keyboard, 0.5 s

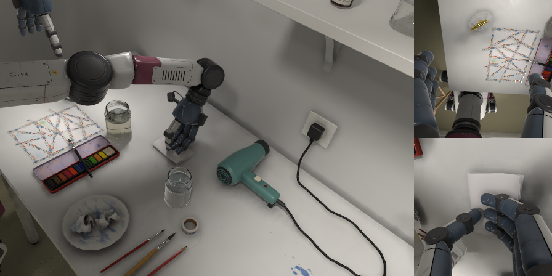R -11 717 718, -34 86 -37, 59 50 63, 2, tips 0 -11 144, 23 6 144, 0 8 145, -23 9 145. L -388 509 875, 0 100 0, 72 0 -70, 126, tips 0 76 145, 23 -74 147, 0 -74 147, -23 -74 147. Camera 1481, 9 68 73, 99 -13 0

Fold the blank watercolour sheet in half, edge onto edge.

R> d1 w1 z7 index 0 4 1 middle 0 2 1 ring 0 2 0
